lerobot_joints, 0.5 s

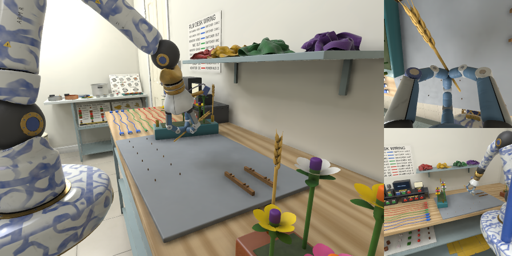R joints -52 12 -51 126 44 35 96, 478 90 117, 31 25 -92, -55 -74 -38, 2, tips 0 -8 133, 9 5 133, -8 3 133. Torso joints 537. Base. Camera 222 -549 323, 38 88 -28, 92 -40 -3
{"j1.pos": -51.7, "j2.pos": 12.3, "j3.pos": -51.4, "j4.pos": 125.8, "j5.pos": 43.6, "j6.pos": 34.7, "j7.pos": 96.0, "grip.pos": 1, "thumb_x.pos": 0.0, "thumb_y.pos": -8.5, "thumb_z.pos": 133.0, "index_x.pos": 9.3, "index_y.pos": 5.1, "index_z.pos": 133.1, "middle_x.pos": -7.5, "middle_y.pos": 2.7, "middle_z.pos": 133.1, "t1.pos": 537.0, "forward.pos": 0.0, "left.pos": 0.0, "turn_left.pos": 0.0}

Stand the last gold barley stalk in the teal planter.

{"j1.pos": -68.1, "j2.pos": -0.4, "j3.pos": -42.2, "j4.pos": 138.3, "j5.pos": 32.8, "j6.pos": 4.0, "j7.pos": 108.5, "grip.pos": 0, "thumb_x.pos": 0.0, "thumb_y.pos": -4.9, "thumb_z.pos": 130.6, "index_x.pos": 3.7, "index_y.pos": 2.2, "index_z.pos": 130.0, "middle_x.pos": -3.7, "middle_y.pos": 2.2, "middle_z.pos": 129.9, "t1.pos": 537.0, "forward.pos": 0.0, "left.pos": 0.0, "turn_left.pos": 0.0}
